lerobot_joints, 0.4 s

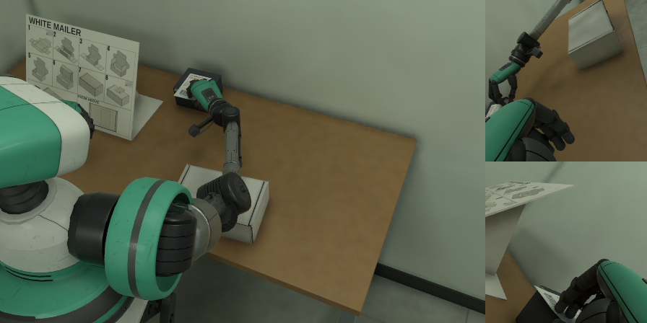R joints 48 8 -34 41 121 -30 -97, 699 -14 81, 50 51 -70, 49 50 71, 6, tips 15 35 124, 21 55 125, 4 57 125, -13 54 122, -28 53 109. L joints 50 73 -54 113 102 -60 -43, 413 217 146, 0 -1 -100, -30 95 -1, 24, tips 15 -27 124, 21 -67 125, 4 -66 125, -12 -67 121, -27 -69 109. Torso joints 338. Base. Camera -349 -481 1094, 62 19 -76, 23 -97 -6
{"right_j1.pos": 48.4, "right_j2.pos": 7.9, "right_j3.pos": -34.3, "right_j4.pos": 40.5, "right_j5.pos": 121.2, "right_j6.pos": -29.9, "right_j7.pos": -96.6, "right_grip.pos": 7, "right_thumb_x.pos": 15.2, "right_thumb_y.pos": 34.9, "right_thumb_z.pos": 123.8, "right_index_x.pos": 20.9, "right_index_y.pos": 55.2, "right_index_z.pos": 125.3, "right_middle_x.pos": 3.9, "right_middle_y.pos": 57.5, "right_middle_z.pos": 124.9, "right_ring_x.pos": -12.5, "right_ring_y.pos": 54.1, "right_ring_z.pos": 122.0, "right_little_x.pos": -27.8, "right_little_y.pos": 52.5, "right_little_z.pos": 109.4, "left_j1.pos": 50.1, "left_j2.pos": 72.7, "left_j3.pos": -54.4, "left_j4.pos": 112.6, "left_j5.pos": 101.8, "left_j6.pos": -60.4, "left_j7.pos": -42.6, "left_grip.pos": 25, "left_thumb_x.pos": 15.0, "left_thumb_y.pos": -27.2, "left_thumb_z.pos": 124.1, "left_index_x.pos": 20.6, "left_index_y.pos": -66.5, "left_index_z.pos": 125.3, "left_middle_x.pos": 4.3, "left_middle_y.pos": -66.3, "left_middle_z.pos": 125.1, "left_ring_x.pos": -12.5, "left_ring_y.pos": -66.6, "left_ring_z.pos": 121.4, "left_little_x.pos": -27.3, "left_little_y.pos": -68.7, "left_little_z.pos": 109.1, "t1.pos": 337.7, "forward.pos": 0.0, "left.pos": 0.0, "turn_left.pos": 0.0}

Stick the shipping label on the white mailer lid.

{"right_j1.pos": 45.6, "right_j2.pos": 8.2, "right_j3.pos": -28.8, "right_j4.pos": 47.4, "right_j5.pos": 122.9, "right_j6.pos": -30.8, "right_j7.pos": -99.2, "right_grip.pos": 0, "right_thumb_x.pos": 16.3, "right_thumb_y.pos": 42.9, "right_thumb_z.pos": 121.6, "right_index_x.pos": 20.4, "right_index_y.pos": 48.1, "right_index_z.pos": 123.8, "right_middle_x.pos": 3.9, "right_middle_y.pos": 55.3, "right_middle_z.pos": 124.7, "right_ring_x.pos": -12.1, "right_ring_y.pos": 51.9, "right_ring_z.pos": 121.4, "right_little_x.pos": -27.8, "right_little_y.pos": 52.0, "right_little_z.pos": 109.4, "left_j1.pos": 50.1, "left_j2.pos": 72.9, "left_j3.pos": -54.4, "left_j4.pos": 112.8, "left_j5.pos": 101.9, "left_j6.pos": -60.4, "left_j7.pos": -42.6, "left_grip.pos": 25, "left_thumb_x.pos": 15.2, "left_thumb_y.pos": -26.8, "left_thumb_z.pos": 124.1, "left_index_x.pos": 20.8, "left_index_y.pos": -67.1, "left_index_z.pos": 125.2, "left_middle_x.pos": 4.4, "left_middle_y.pos": -65.4, "left_middle_z.pos": 125.1, "left_ring_x.pos": -12.5, "left_ring_y.pos": -66.2, "left_ring_z.pos": 122.0, "left_little_x.pos": -27.3, "left_little_y.pos": -68.8, "left_little_z.pos": 109.1, "t1.pos": 337.7, "forward.pos": 0.0, "left.pos": 0.0, "turn_left.pos": 0.0}
